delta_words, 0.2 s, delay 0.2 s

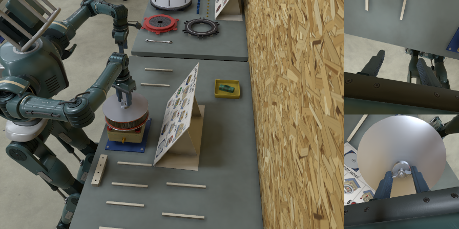R -216 992 1145, 0 100 0, -82 0 58, 40. L -254 968 1501, 0 100 0, -10 0 -100, 70. Base. Camera 2019, -1 68 73, 100 1 0

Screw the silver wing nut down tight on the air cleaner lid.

R right 0 cw 1 close 10 B500500500
